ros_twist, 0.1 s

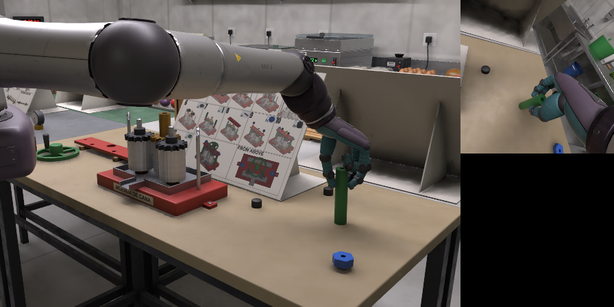R 659 -231 87, 0 0 -100, 92 -38 0, 19, tips 15 28 125, 24 62 125, 7 62 126, -10 40 66, -22 39 60. Base. Camera 2 -839 391, 53 80 -28, 83 -55 1

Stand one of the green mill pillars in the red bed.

twist: {linear: {x: 0.000, y: 0.000, z: 0.000}, angular: {x: 0.00, y: 0.00, z: 0.00}}
gripper: {position: 0.001}
thumb: {thumb_x: 0.006, thumb_y: 0.042, thumb_z: -0.015}
index: {index_x: -0.001, index_y: -0.022, index_z: -0.005}
middle: {middle_x: -0.005, middle_y: -0.021, middle_z: -0.009}
ring: {ring_x: 0.000, ring_y: 0.000, ring_z: 0.000}
little: {little_x: 0.000, little_y: 0.000, little_z: 0.000}
cmd_vel: {linear: {x: 0.000, y: 0.000}, angular: {z: 0.00}}
